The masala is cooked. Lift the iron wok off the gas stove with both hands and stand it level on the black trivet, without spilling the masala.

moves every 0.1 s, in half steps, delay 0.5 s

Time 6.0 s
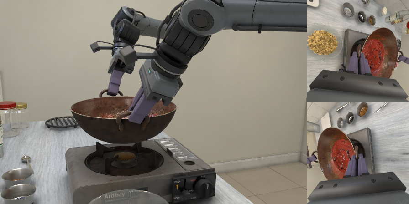C512 R469547481484583446466546582009e527501574 L490547411453582533480454586010e589494355

B506458500
B506452499
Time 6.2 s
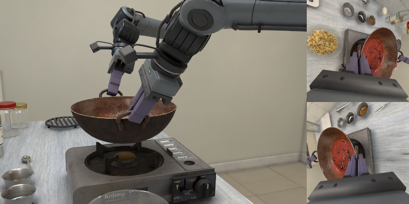C512 R468547481484583446466546582009e526500574 L490547412453582533480454586010e589494355

B507446499
B508441500
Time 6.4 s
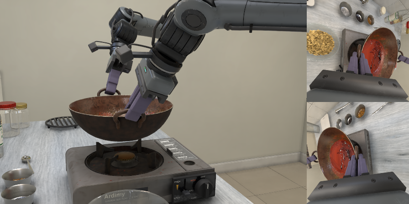C512 R466547486484583446466546582009e524501578 L487547416453582533480454586010e587494359

B508437500
B508435500
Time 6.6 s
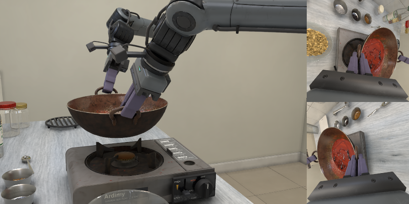C512 R462547494484583446466546582009e521500585 L484547424453582533480454586010e584494366

B509433500
B509431500
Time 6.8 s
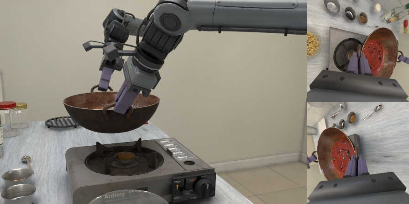C512 R457547504484583446466546582009e516500594 L478547434453582533480454586010e579494375

B509431499
B509431499
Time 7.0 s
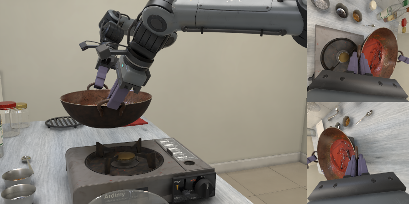C512 R451547516484583447466546582009e510501606 L472547447453582533480454586010e573494387

B509433500
B508436500
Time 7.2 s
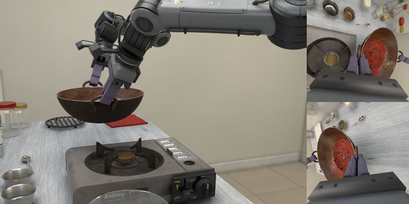C512 R444547530484583447466546582009e504500619 L466547460453582533480454586010e566494400

B508440500
B507445500
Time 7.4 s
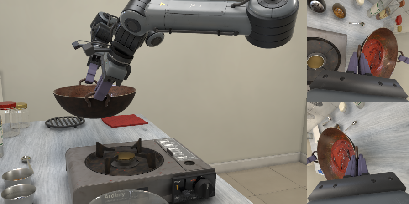C512 R437547544484583446466546582009e497501633 L458547474453582533480454586010e559494414

B507449500
B506455499
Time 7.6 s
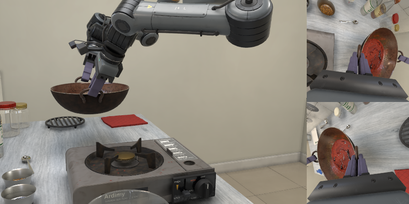C512 R430547558483583447466546582009e490500647 L451547488453582533480454586010e552494428

B505462499
B504469500
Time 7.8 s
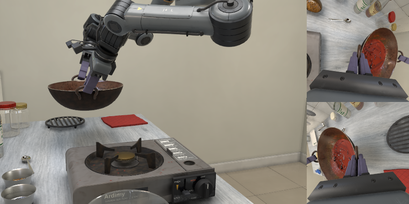C512 R425547567483583447466546582009e484500660 L446547498453582533480454586010e546494441

B503476500
B502484500
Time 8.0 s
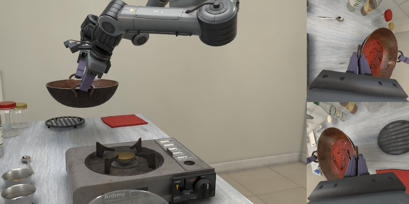C512 R418547581483583447466546582009e478500671 L440547511453582533480454586010e540494452

B501492500
hold
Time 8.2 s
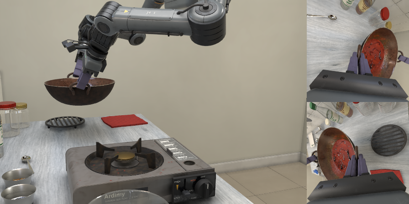C512 R414547590483583447466546582009e473500680 L435547520453582533480454586010e535494461

hold
hold
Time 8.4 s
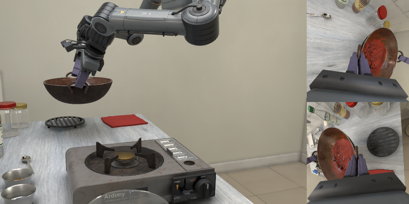C512 R411547596483583447466546582009e470500687 L432547526453582533480454586010e532494468

hold
R497494504500500500500 L498494502500500500500
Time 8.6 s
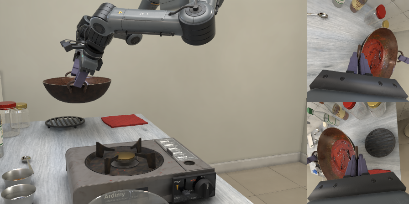C512 R410547599483583447466546582009e469500691 L431547529453582533480453586010e530494471

R489494512 L490494510
R478496526 L481496525
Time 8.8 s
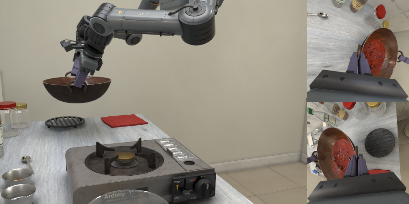C512 R410547599483583447466546582009e468500691 L431547529453582533480454586010e530494472

R463496547 L466498546
R454498564 L456500562
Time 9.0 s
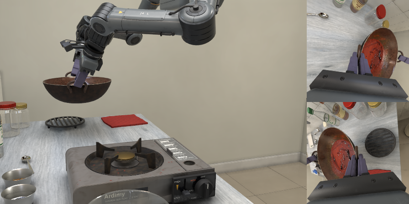C512 R410547598483583447467546582009e468501691 L431547528453582533480454586010e530494471

R445504574 L447506575
R443512578 L445514578
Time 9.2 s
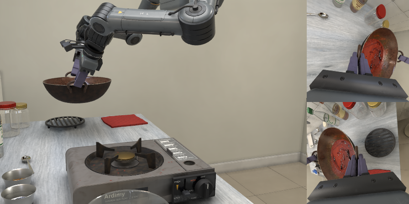C512 R410547599484583447466546582009e468500691 L431547529453582533480454587010e530494472

R443524578 L445524578
R444534574e493492505 L447534575
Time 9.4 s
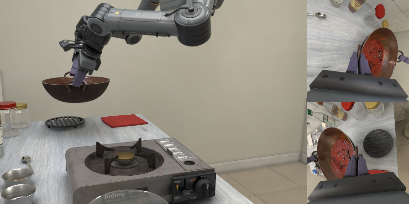C512 R407547602484583447466546582009e468499692 L428547532453582533480454587009e527495473

R449550565 L453550566
R460564555 L462564553
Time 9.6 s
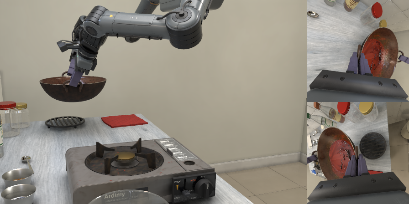C512 R402548610484583447466546582009e467497695 L423548540453582533480454587009e521498478

R474572537 L476570536
R483570521 L488570520
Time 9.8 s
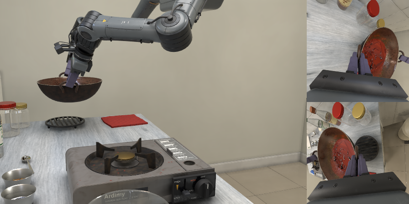C512 R396550619484583446466546582009e466494698 L417551549453582533480454587009e515500484

R492558509 L494558507
R495542503 L498542502
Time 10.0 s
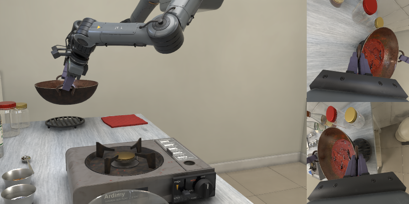C512 R390555627484583446465546582009e466493698 L411556557453582533480454587009e509501491

R496526501 L498526500
R496514501 L498514500
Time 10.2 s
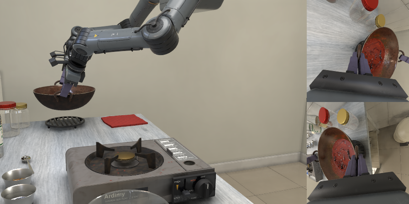C512 R386564632484583446465546582009e464493697 L407564562453582533480454587009e505503497

R496504501 L498502498
hold
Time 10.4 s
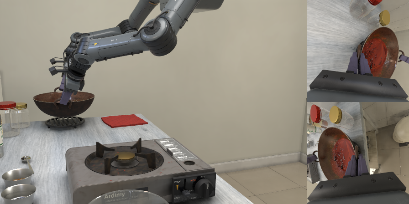C512 R385572634484583446465546582009e463495695 L406572564453582533480454587009e504504501

hold
R498502500500502500530 L498504500500500500530
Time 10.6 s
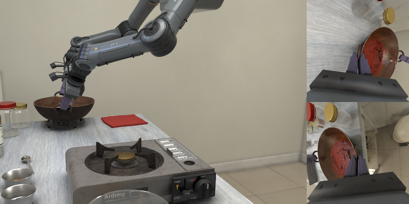C512 R385577634484583446466546582009e463496693 L406577564453582533480454587009e503505503

hold
hold
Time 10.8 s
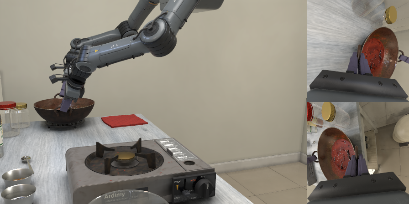C512 R385578634484583447466546582009e462496692 L406578564453582533480454586009e503505503

hold
hold
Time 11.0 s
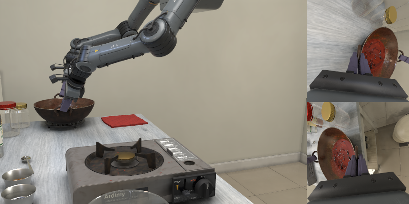C512 R385578634484583446466546582009e462496692 L406578564453582533480454586009e503505503

hold
R502498500 L502498498
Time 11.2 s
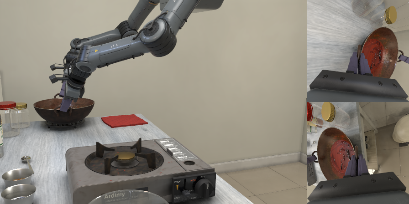C512 R384578634483583447466546582009e462496692 L406578564453582533480454586009e503505503

R503490505 L505492495
R503482513 L510482492
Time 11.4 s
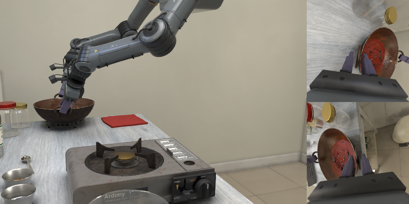C512 R384578634483583447466546582030e462496692 L406578564453582533480454586035e503505504

R506464522 L519462488
R508444530 L526444483e529500467
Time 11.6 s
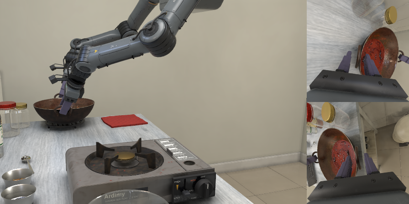C512 R384578634483583447466546582039e462496691 L406579564453582533480454586039e503505504

R511426537e517474545 L531428478
R513414537e517470545 L533418478
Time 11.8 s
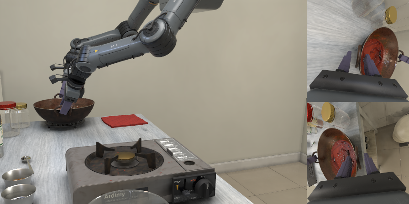C512 R384578634483583447466546582039e463496692 L406578564453582533480454586039e503505503

R510418531 L527418479
R507428524 L520428484
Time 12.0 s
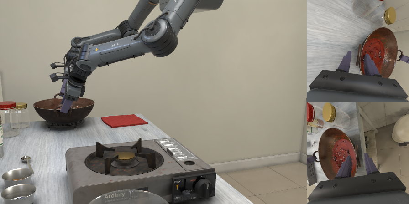C512 R385575636483583447466546582039e463496693 L408576563453582533480454586039e505505502

R505448515 L514448491
R502470509 L507470495
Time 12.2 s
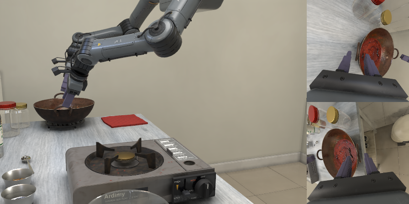C512 R386568640483583447466546582039e465493698 L411569561453582533480454586039e508505498

R502488502 L502486498
hold
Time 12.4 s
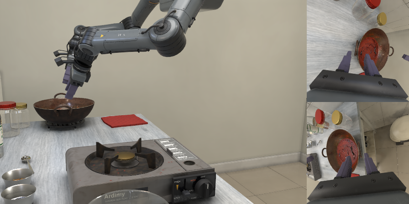C512 R387558644483583447466546582039e467490703 L415559558453582533480454586039e511504494

hold
hold
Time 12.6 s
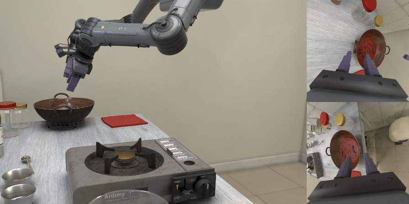C512 R388551646483583447466546582039e468486707 L417552557453582533480454586039e512503491

hold
hold
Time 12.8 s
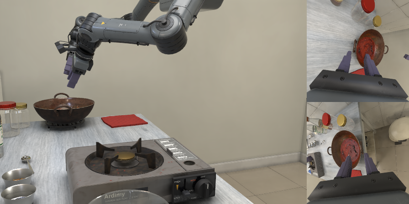C512 R388549647483583447466546582039e468485708 L417549556453582533480454586039e511502490

hold
hold
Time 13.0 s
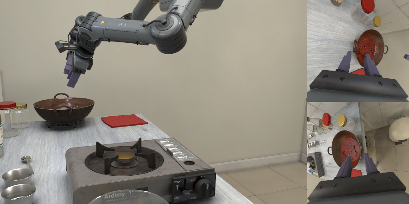C512 R388549646483583447466546582039e468484708 L417549556453582533480454586039e511502489

hold
hold
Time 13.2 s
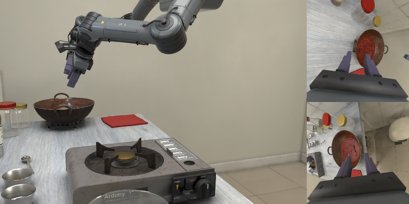C512 R388549646483583447466546582039e468484708 L417549556453582533480454586039e511502489

hold
hold
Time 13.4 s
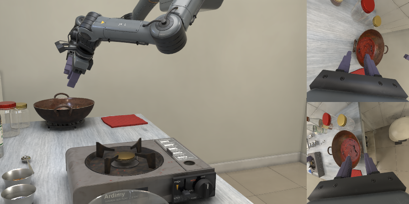C512 R388549646483583447466546582039e468484708 L417549556453582533480454586039e511502489

hold
hold
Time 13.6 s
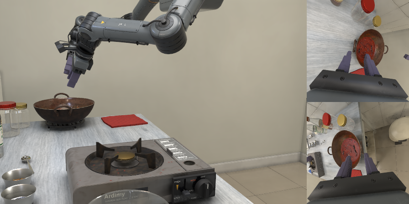C512 R388549646483583447466546582039e468484708 L417549556453582533480454586039e511502489

hold
hold
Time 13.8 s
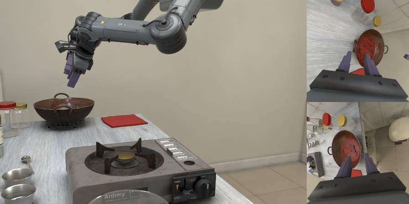C512 R388549646483583447466546582039e468484708 L417549556453582533480454586039e511502489

hold
hold
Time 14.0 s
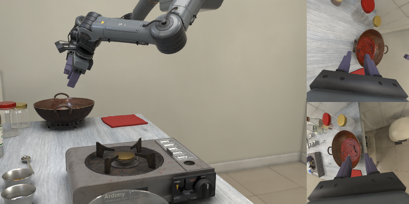C512 R388549646483583447466546582039e468484708 L417549556453582533480454586039e511502489

hold
hold
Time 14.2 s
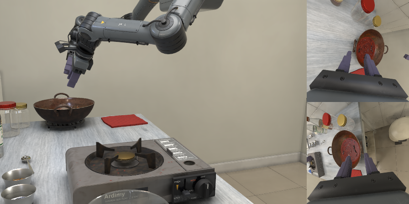C512 R388549646483583447466546582039e468484708 L417549556453582533480454586039e511502489

done
